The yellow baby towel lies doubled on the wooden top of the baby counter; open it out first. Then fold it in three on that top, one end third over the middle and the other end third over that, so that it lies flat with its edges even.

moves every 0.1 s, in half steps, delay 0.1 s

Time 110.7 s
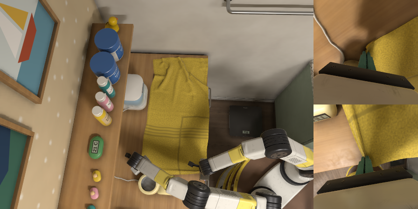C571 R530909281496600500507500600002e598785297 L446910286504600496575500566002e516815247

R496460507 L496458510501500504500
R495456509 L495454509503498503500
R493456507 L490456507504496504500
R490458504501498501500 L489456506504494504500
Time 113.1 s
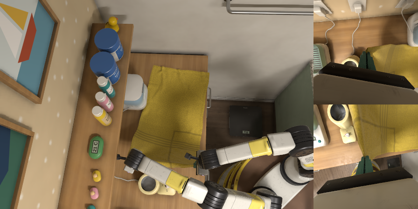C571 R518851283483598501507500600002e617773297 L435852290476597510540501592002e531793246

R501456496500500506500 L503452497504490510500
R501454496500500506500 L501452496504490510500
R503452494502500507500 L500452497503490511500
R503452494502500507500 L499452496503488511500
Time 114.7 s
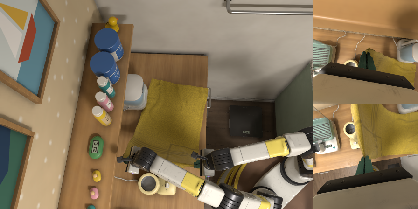C571 R517825281470595502507500600002e625768294 L434826287455589509521500598002e543781243

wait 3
R505500491 L501500493
R504500484 L503498486500498500500
R504502479 L501498479
R505502474499500499500 L501498473499496499500
R505500474 L499498472500496497500
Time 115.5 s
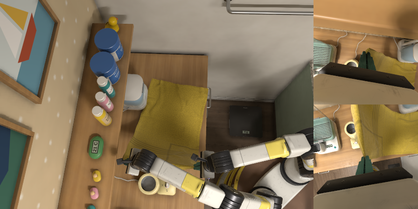C571 R517825278470595502507500600002e624768293 L434826285455589509520500598002e544781241

R505498474 L500498475500496497500
R505498474 L501500473
R505498474 L499500472500496500500
R505500474499500499500 L499498472500496500500
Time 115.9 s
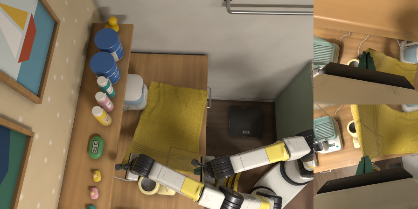C571 R517825273470595502507500600002e623769292 L434826279457590508518500598002e544781240

R505500474 L501498473499496499500
R505500477 L501498476499496499500
R505500483 L500498480500496500500
R504500490
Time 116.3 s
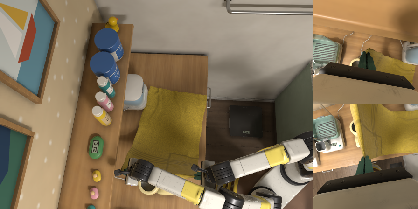C571 R517825267470595501507501600002e622769290 L434826273458591506515500599002e544780238

L500500497
hold
hold
hold
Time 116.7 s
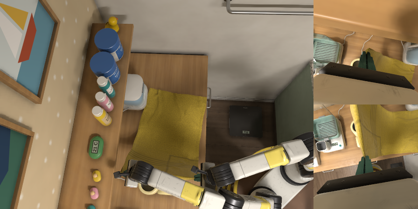C571 R517825266470595501507501600002e622769289 L434826272458591506514500599002e544780238

hold
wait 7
Le491506495
Le488510486
Le484512482
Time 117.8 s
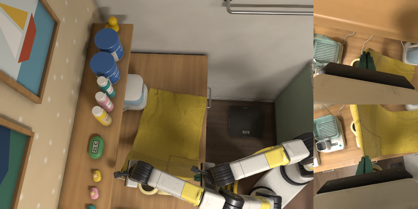C571 R517825266470595501507501600002e622769289 L434826272458591506514500599002e544781237

L501500499e484512482
Le484514482
Le481516482
Le481516482
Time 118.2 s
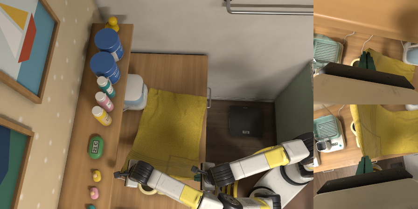C571 R517825266470595501507501600002e622769289 L434826272458591506514500599002e541782233

Le481518482
hold
R504502499500500497500 L499500501e484514496
R500504500 L499504507
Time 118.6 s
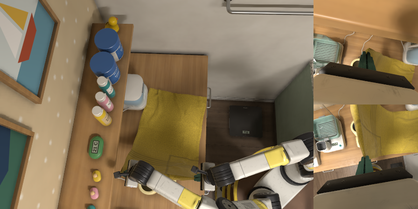C571 R517825266470595501507501600002e622769289 L434826272458591506514500599002e539785229

R497508500500502497500 L496510507
R494512500 L495510511500498500500
R492516500501502496500 L492514514499498499500
R489522500501504496500 L490520519500498497500
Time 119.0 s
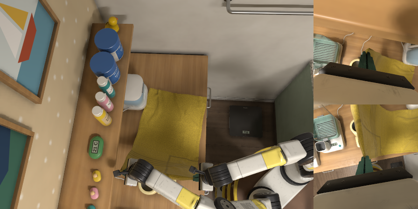C571 R515827266472596502508501600002e620770289 L433827274459591506513500599002e537787229

R487524502501504496500 L491522521
R490524502500504494500 L492522523499498499500
R490524502499504496500 L492522520499496499500
R490528502499504496500 L495524520500496497500
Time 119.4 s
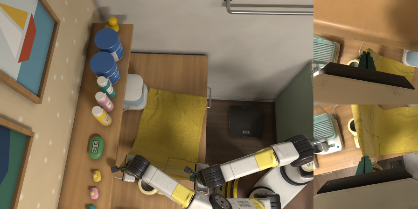C571 R512832267475597503511500599002e614773288 L430832278461592505512500599002e532791234

R493528502499504496500 L496524518500496497500
R494526500500504494500 L499526518500496497500
R497528503 L500526517500496497500
R500530503499502496500 L502528518500494497500e480524512
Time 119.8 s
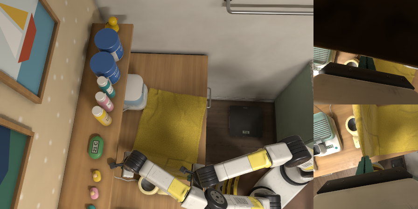C571 R509838267479598503514500599002e609776287 L429838282463593503509500600002e529794238

R503530503499504496500 L505530515500494497500
R504530504496504496500 L503530511500494497500
R507530507494502497500 L504528510500494497500
R509530511493502496500 L506526511500492497500
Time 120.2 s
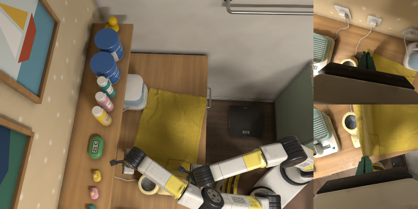C571 R509844268481598502516501599002e607778288 L429845286466594502505500600002e526798240

R510528513493504496500 L506526511500492497500
R509528514491502497500 L506526511500494497500e485522510
R509528514490502496500 L507526513500494497500
R510528515490502496500 L506526514501494499500
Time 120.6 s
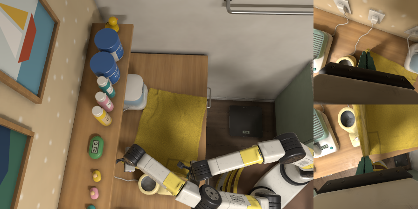C571 R509851270484599497518506598002e607778292 L429851288469595500500500600002e524801242

R509526517491500497500 L506524520501494501500
R509524520491500497500 L506522520501494501500
R509524520490500496500 L507520521501494501500
R510522521490500496500 L508520524503494500500
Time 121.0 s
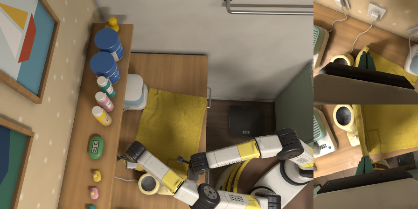C571 R510857275486599491519512597002e606779296 L430857292469595499496500600002e523802243

R512522522490500496500 L508520524504494501500
R512520522491500497500 L508518524504494501500
R512520522491500497500 L506518523
R512520522490500499500 L506518523501496501500
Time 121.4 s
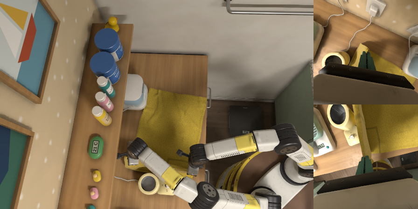C571 R511862279488598484519518596002e606780301 L431862297470595500492498600002e523803245

R510522521490500499500 L506518523504494501500
R510522524491500497500 L506518523504494501500
R512522522491500497500 L506518523501494501500
R512520522491498497500 L508516524501494501500
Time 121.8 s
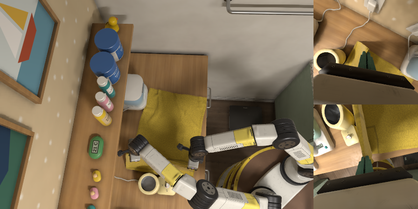C571 R512867285489597478520524595002e606781307 L432867302470595500488496599002e522805247

R513518524490498499500 L508516524503494500500
R512520522490500499500 L506518523504494501500
R512522522491500497500 L508518524504494501500
R513522521491500497500 L508518524
